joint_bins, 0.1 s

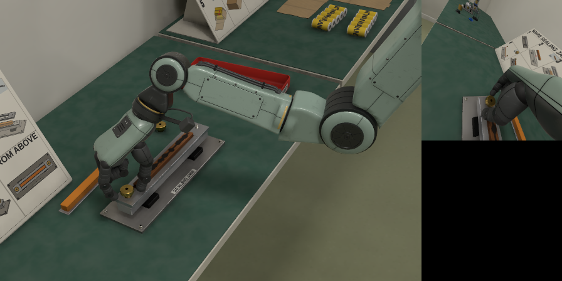R joints -32 22 85 23 -78 -39, 541 403 922, 0 0 -100, 30 95 0, 22, tips 20 27 148, 20 84 150, 8 52 82, -13 49 73. Torso joints 740. Camera -263 871 1737, 60 -52 -61, -68 -74 -4

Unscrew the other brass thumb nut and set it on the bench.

128 128 128 128 128 128 51 128 128 128 128 128 128 128 128 128 128 128 129 128
